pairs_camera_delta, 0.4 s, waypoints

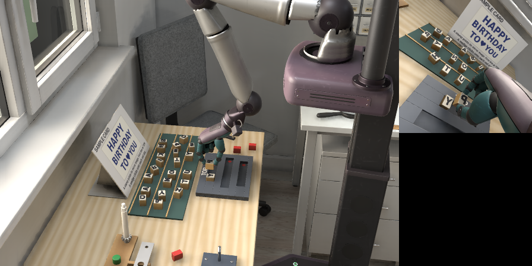R 34 89 1644, 0 86 51, -99 -7 12, 10, tips 16 30 124, 15 65 125, 7 45 63, -10 43 56, -22 42 51. Base. Camera 986, 0 -86 -51

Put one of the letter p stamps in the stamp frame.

position x=+5 y=+22 z=+21 rotation rx=+0.0 ry=+0.5 rz=+0.2 grip=-10 thumb thumb_x=+1 thumb_y=+13 thumb_z=-4 index index_x=+2 index_y=-13 index_z=-4 middle middle_x=+0 middle_y=+0 middle_z=+0 ring ring_x=+0 ring_y=+0 ring_z=+0 little little_x=+0 little_y=+0 little_z=+0 | base forward=+0 left=+0 turn_left=+0.0
